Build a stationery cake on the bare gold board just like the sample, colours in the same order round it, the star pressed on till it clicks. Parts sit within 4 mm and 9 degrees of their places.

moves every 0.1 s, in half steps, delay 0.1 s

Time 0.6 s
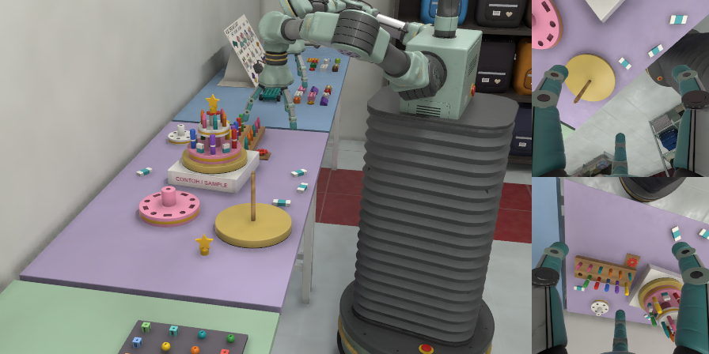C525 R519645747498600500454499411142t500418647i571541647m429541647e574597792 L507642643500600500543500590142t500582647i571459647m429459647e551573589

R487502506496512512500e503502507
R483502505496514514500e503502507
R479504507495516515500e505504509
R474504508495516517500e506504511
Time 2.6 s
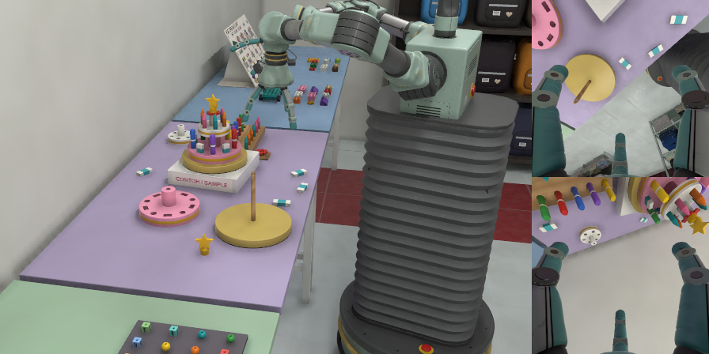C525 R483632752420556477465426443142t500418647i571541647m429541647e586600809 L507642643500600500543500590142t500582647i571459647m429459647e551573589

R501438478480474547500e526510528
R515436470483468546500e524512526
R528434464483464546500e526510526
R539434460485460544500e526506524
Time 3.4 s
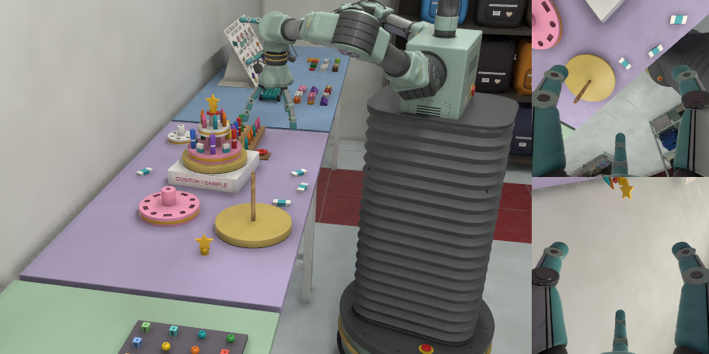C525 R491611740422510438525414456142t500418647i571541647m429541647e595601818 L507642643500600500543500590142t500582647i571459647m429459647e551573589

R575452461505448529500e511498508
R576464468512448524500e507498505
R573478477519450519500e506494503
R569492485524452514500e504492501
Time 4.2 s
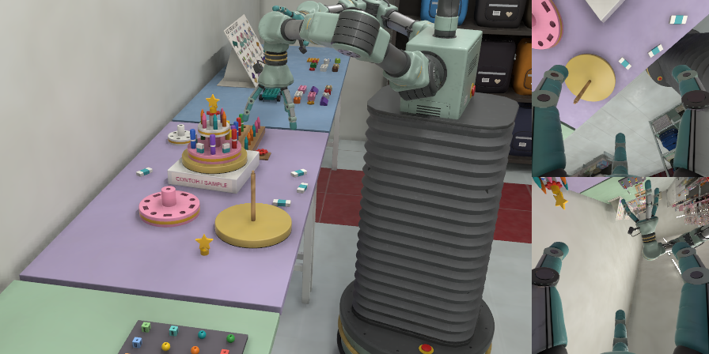C525 R515605732465514407563431465142t500418647i571541647m429541647e598599820 L507642643500600500543500590142t500582647i571459647m429459647e551573589

R542548541549478488500e499488496
R536552552549484484500e499488496
R528554565552490480500e499490496
R524556575552496478500e497490495
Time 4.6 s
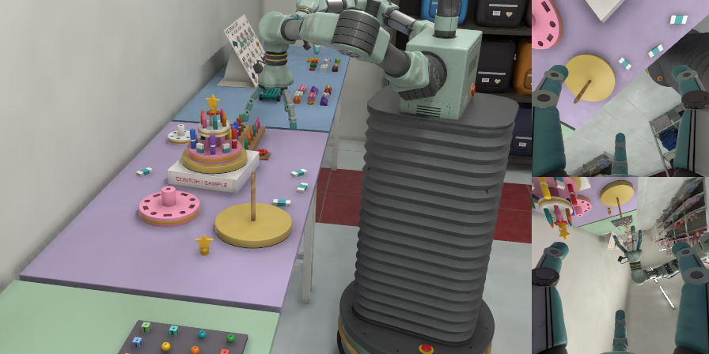C525 R522616740480545413563438453142t500418647i571541647m429541647e599597820 L507642643500600500543500590142t500582647i571459647m429459647e551573589

R519550582552502476500e497490495
R516546590553510474500e499488496
R515540596551516474500e499488496
R514532600549522473500e499490496
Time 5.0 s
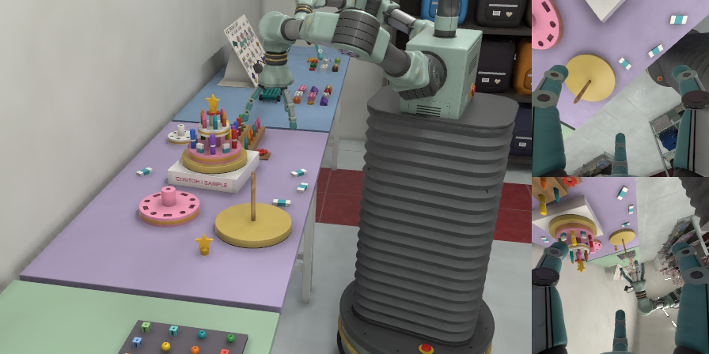C525 R525624753485568428554445436142t500418647i571541647m429541647e600595820 L507642643500600500543500590142t500582647i571459647m429459647e551573589

R514524600547526473500e499490496
R514518600545530475500e497490495
R513512597543532474500e495490493
R515506594538536476500e499492496
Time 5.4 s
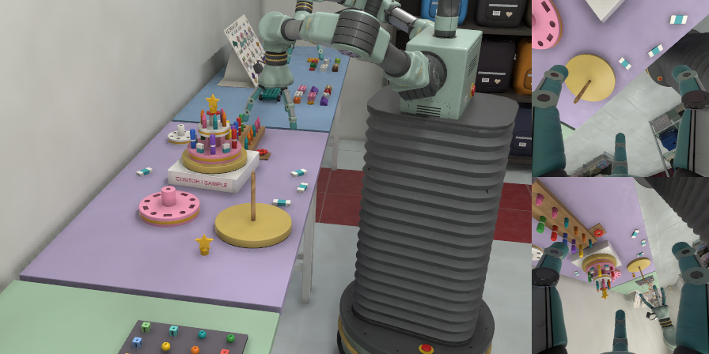C525 R527629770488586451535457416142t500418647i571541647m429541647e600593820 L507642643500600500543500590142t500582647i571459647m429459647e551573589

R516500588534538477500e499492496
R517496584531538481500e499490496
R518492578529538482500e497492495
R519488572527540484500e497492495
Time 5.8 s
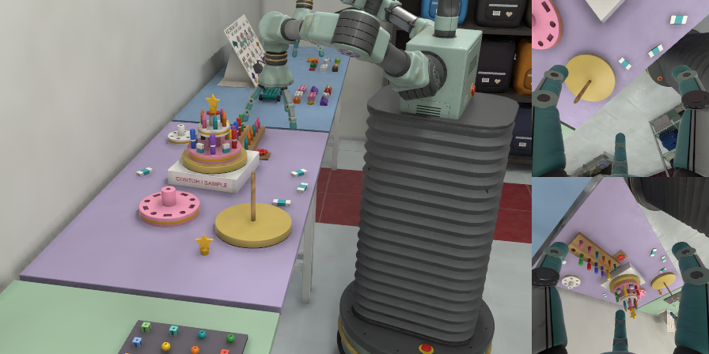C525 R530630788492596473507474404142t500418647i571541647m429541647e601592819 L507642643500600500543500590142t500582647i571459647m429459647e551573589

R518486564525538486500e497494495
R519486560522538487500e497494495
R518486553518536489500e495494495
R517486547516534490500e497494495
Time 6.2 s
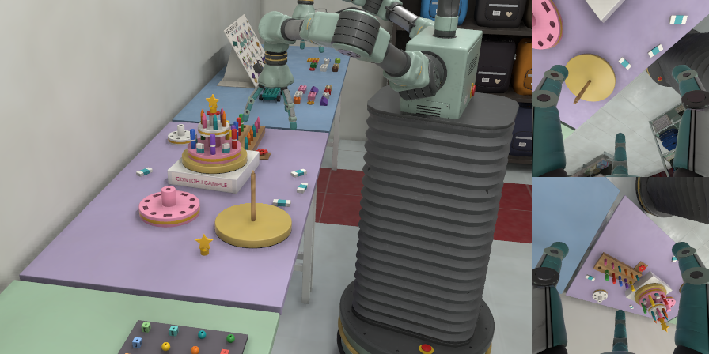C525 R532628798495599488484487402142t500418647i571541647m429541647e601591819 L507642643500600500543500590142t500582647i571459647m429459647e551573589

R516486541513532492500e495494495
R515486535513528492500e497498495
R514488529511526494500
R512488524509522495500
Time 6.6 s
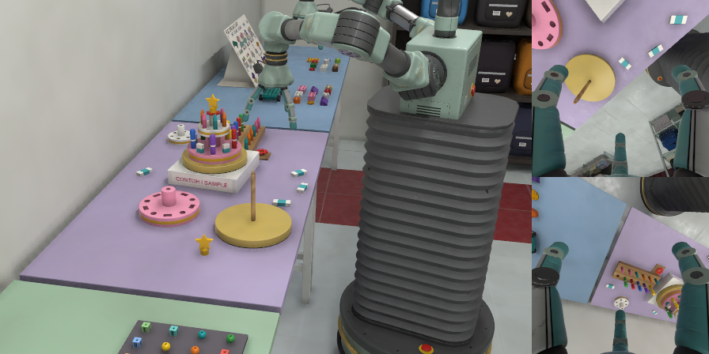C525 R534626805498600496466495406142t500418647i571541647m429541647e601590819 L507642643500600500543500590142t500582647i571459647m429459647e551573589

R511490520507518497500
R510492516507516497500e497498495
R508494511504512499500e494504497
R507496507
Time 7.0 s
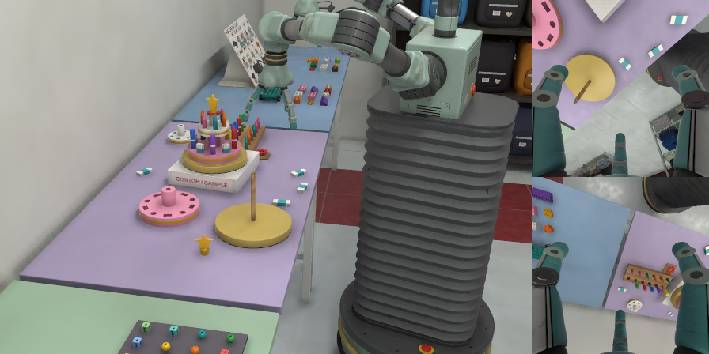C525 R536625808500600500457499410142t500418647i571541647m429541647e602589819 L507642643500600500543500590142t500582647i571459647m429459647e551573589

hold
hold
hold
hold
hold
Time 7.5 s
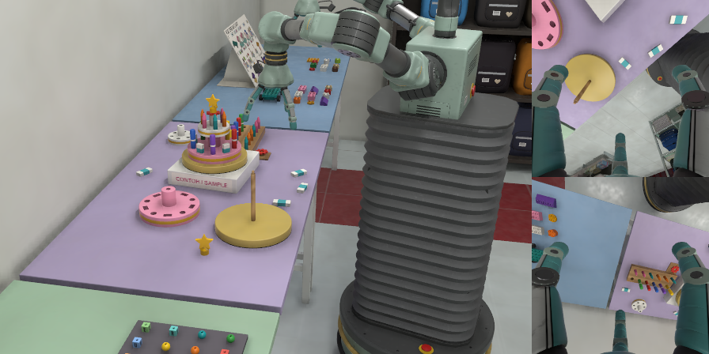C525 R536625808500600500456500410142t500418647i571541647m429541647e602590819 L507642643500600500543500590142t500582647i571459647m429459647e551573589

hold
R506496501
hold
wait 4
B500505503
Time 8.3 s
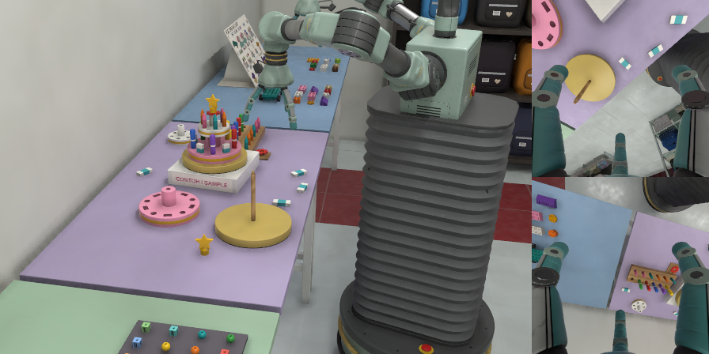C525 R536625808500600500456500410142t500418647i571541647m429541647e602589819 L507642643500600500543500590142t500582647i571459647m429459647e551573589

B501512507
B502520511
B502527515
B502534520
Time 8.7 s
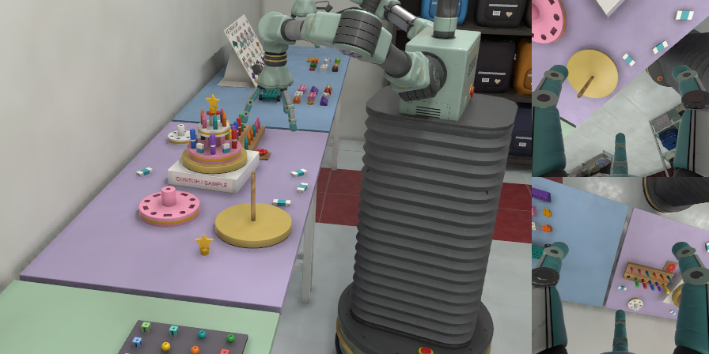C525 R528625798500600499459499409142t500418647i571541647m429541647e595589812 L504641631500600500540500592142t500582647i571459647m429459647e551573580

B503541524
B503547527
B503552530
B503557534
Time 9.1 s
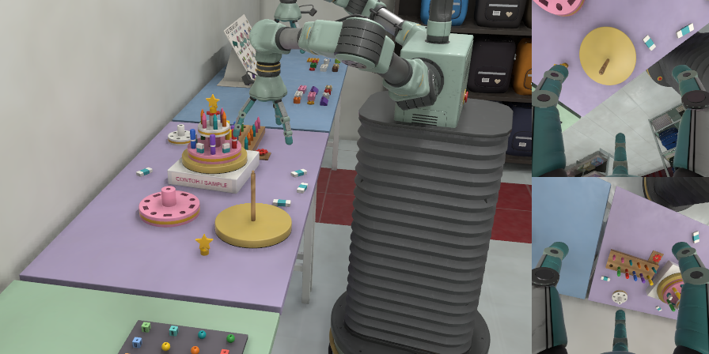C525 R511625771500600499466499406142t500418647i571541647m429541647e577590792 L500642603500600500533500595142t500582647i571459647m429459647e551573558

B503562536
B503566538
B503568539
B504570541
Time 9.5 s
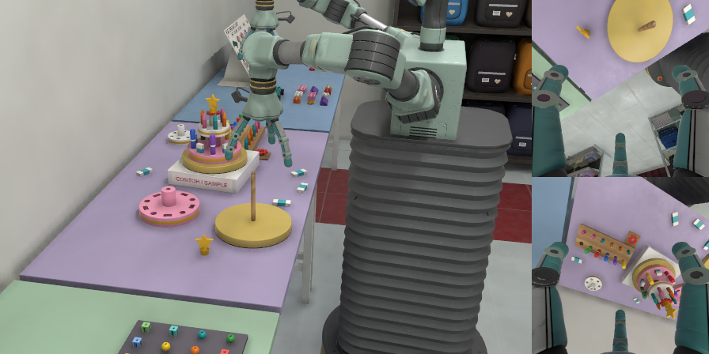C525 R490625733500600500477500403142t500418647i571541647m429541647e555589762 L498642565500600500522500598142t500582647i571459647m429459647e554573526

B504571541
B503571541
B503570541
B503568540
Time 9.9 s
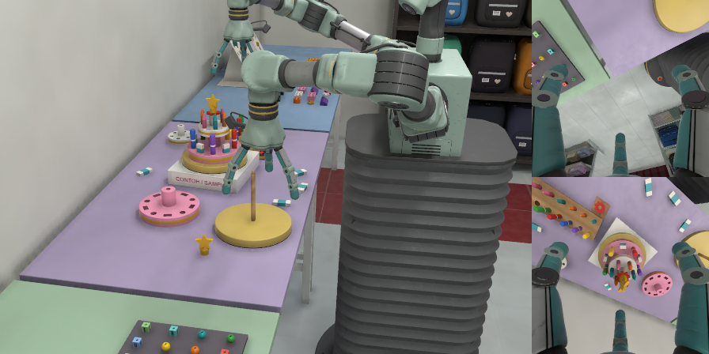C525 R474625689500600500489500401142t500418647i571541647m429541647e534589726 L501642523500600500510500599142t500582647i571459647m429459647e561573491

B504566539
B503563537
B503559534
B503554531
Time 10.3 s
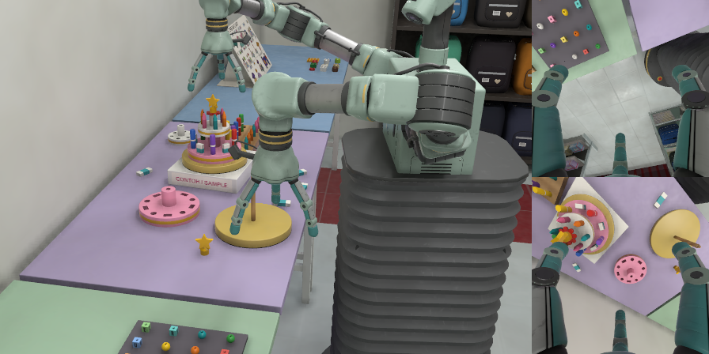C525 R463625650500600500499500400142t500418647i571541647m429541647e520589692 L508642487500600500500500600142t500582647i571459647m429459647e571573461

B503549528
R503498507500500500500 B503543525
B502537521
R503498505 B502530517
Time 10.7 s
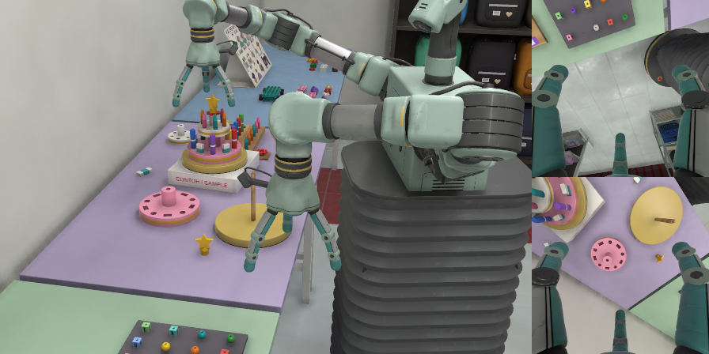C525 R459624626500600500505500400142t500418647i571541647m429541647e511589668 L513642466500600500494500600142t500582647i571459647m429459647e579573441

B502522513
B501514509
B500507504
hold
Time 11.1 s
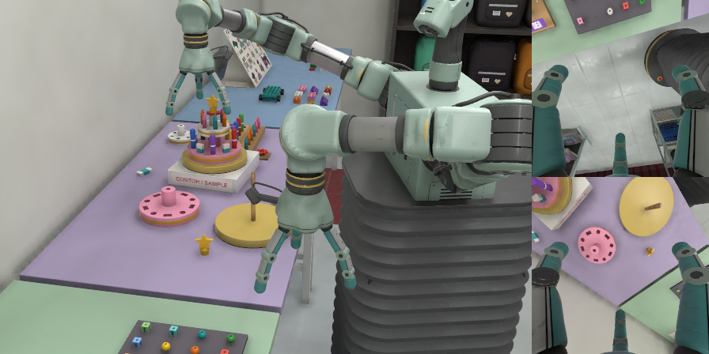C525 R458625615500600500508500400142t500418647i571541647m429541647e509589658 L516642457500600500491500600142t500582647i571459647m429459647e583573434

hold
hold
hold
hold
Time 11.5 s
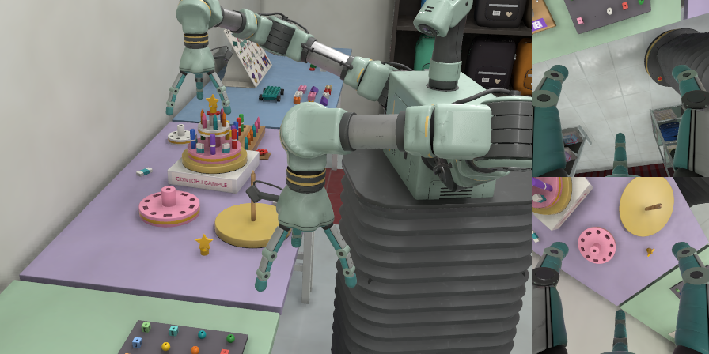C525 R458625615500600500508500400142t500418647i571541647m429541647e509589658 L516642458500600500491500600142t500582647i571459647m429459647e583573434

hold
hold
hold
R486516514t500502500i498499500m502499500 L505494505498488498500
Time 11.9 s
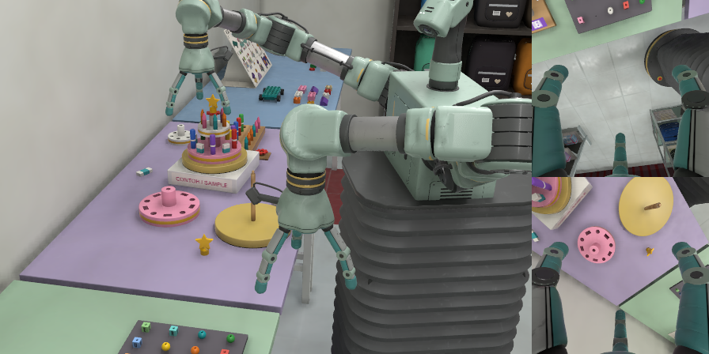C525 R458625615500600500508500400142t500418647i571541647m429541647e509589658 L516642457500600500491500600142t500582647i571459647m429459647e583573434

R464540525t500511500i491495500m509495500 L507490505499472496500
R426582547t500512500i490494500m510494500 L511484508498444489500
R395616564t500510500i491495500m509495500 L515480510498418486500
R383642572t500507500i491495500m509495500 L518476513499400482500
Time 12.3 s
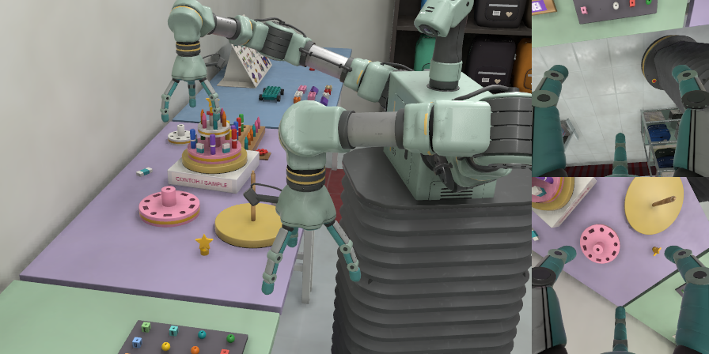C525 R447635621501600500508500400123t500431647i560535647m440535647e506596656 L518640458505600500466502594142t500582647i571459647m429459647e581571435

R392654570t500505500i491495500m509495500 L520474515499390482500e486484514
R425658551t500505500i491495500m509495500 L520472513503388480500e491492507
R459658530t500506500i491495500m509495500 L522470512507386481500
R484656514t500507500i491495500m509495500 L524470512511386483500
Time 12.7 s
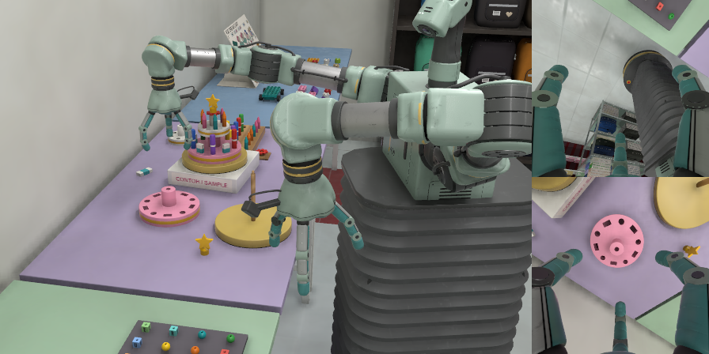C525 R432662630501600500508500400102t500438647i550529647m450529647e500610648 L521636461514599508416507554142t500582647i571459647m429459647e581569437

R497648504t500508500i491495500m509494500 L524472512513386484500
R502620502t500508500i490494500m510494500 L524472512514386486500
R504586501t500508500i490494500m510494500 L525474510518386489500e547542471
R504546501t500508500i490494500m511494500 L527474510519386493500e563558463
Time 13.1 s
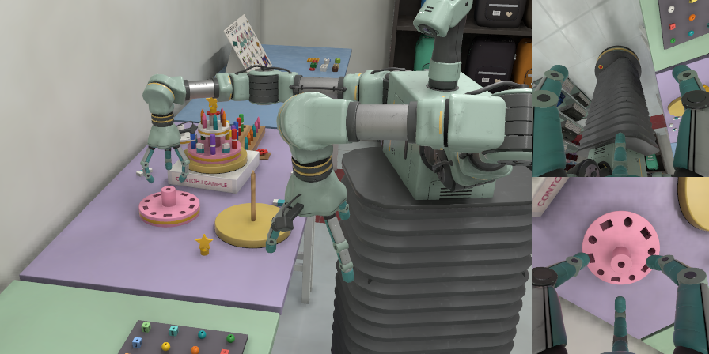C525 R431684631501600500508500400077t500448647i538522647m462522647e500623647 L524631463511596525401513492142t500582647i571459647m429459647e588573433

R504520501t500508500i495497500m505497500 L529474511519388495500e569574460
Rt500511500i495497500m505498500 L528474513518390499500
Rt500512499 L526474514518396501500
Rt500508498i487492496m513493496 L520480513516416503500
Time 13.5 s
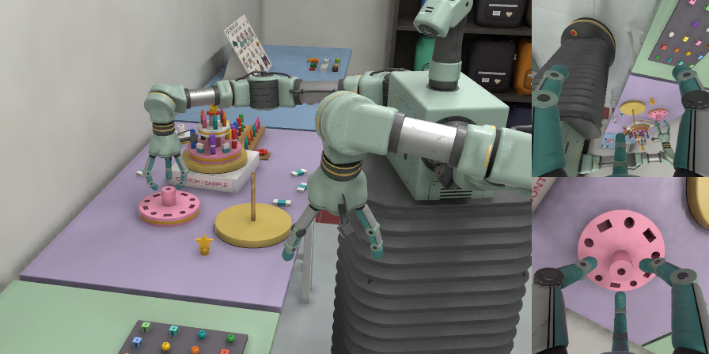C525 R431687631500600500508500400058t500461647i531518647m469518647e500625647 L528627465491593537425518436142t500582647i571459647m429459647e601587426

Rt500503500i499499500m501499500 L513484510512440502500
Rt500501500i502501500m498501500 L507490507506466501500
Rt500501501
hold
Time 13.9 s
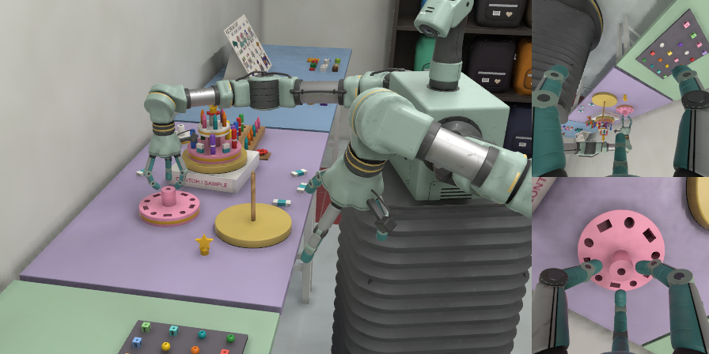C525 R431687631500600500508500400053t500465647i530517646m470517646e500625647 L529626466480590538445521419142t500582647i571459647m429459647e605596424

hold
L506498501
hold
hold
hold
